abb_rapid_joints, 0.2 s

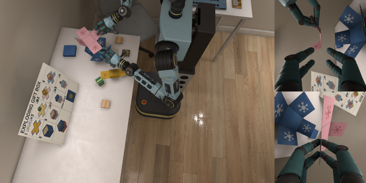R joints 112 36 -135 129 9 -51 98, 502 -57 1014, 76 36 -53, 37 44 82, 0, tips 19 -4 131, 19 6 130, -19 4 131, -19 -6 130. L joints -26 23 -22 128 -21 -9 30, 446 83 993, 90 -44 -3, -3 2 -100, 30, tips 18 23 131, 19 -23 132, -19 -23 131, -19 23 131. Torso joints 753. Base. Camera 165 760 2118, 3 -37 -93, -99 -13 2
T_ROB_R: MoveAbsJ [112.3,36.1,-135.4,129.1,9.4,-50.9,98.4], vmax, fine, tool0;
T_ROB_R: g_MoveTo 0.0;
T_ROB_R: Set_thumb [19.1,-4.1,130.7];
T_ROB_R: Set_index [18.6,6.3,130.1];
T_ROB_R: Set_middle [-18.6,4.2,130.6];
T_ROB_R: Set_ring [-18.6,-6.3,130.3];
T_ROB_L: MoveAbsJ [-25.9,22.6,-21.7,128.4,-21.4,-8.5,30.2], vmax, fine, tool0;
T_ROB_L: g_MoveTo 30.1;
T_ROB_L: Set_thumb [18.4,23.2,131.0];
T_ROB_L: Set_index [18.6,-23.1,131.5];
T_ROB_L: Set_middle [-18.6,-22.8,130.8];
T_ROB_L: Set_ring [-18.6,23.1,131.2];
Set_torso [753.3];
Set_base [0.0,0.0,0.0];

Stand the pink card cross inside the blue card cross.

T_ROB_R: g_MoveTo 0.1;
T_ROB_R: Set_thumb [19.3,9.7,123.7];
T_ROB_R: Set_index [17.6,-12.7,119.1];
T_ROB_R: Set_middle [-19.6,-18.7,116.6];
T_ROB_R: Set_ring [-19.6,12.7,119.3];
T_ROB_L: MoveAbsJ [-19.1,21.6,-24.5,123.9,-19.6,-10.3,30.7], vmax, fine, tool0;
T_ROB_L: g_MoveTo 30.3;
T_ROB_L: Set_index [18.6,-23.9,131.6];
T_ROB_L: Set_middle [-18.6,-23.7,131.3];
